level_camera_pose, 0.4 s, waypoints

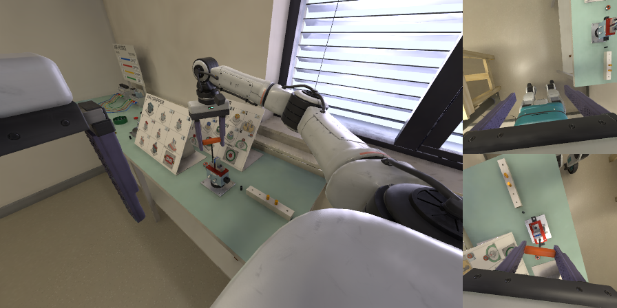R -74 347 558, 0 100 0, -93 0 -37, 71. L -163 177 82, 0 100 0, 64 0 77, 128. Base. Head -50 35. Camera 541, 0 57 82, 100 0 0
R481587389500600500407500463071 L459544270500600500564500577128 B500500500 E500500

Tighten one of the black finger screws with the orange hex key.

R482587390501600500405501532061 L459544271
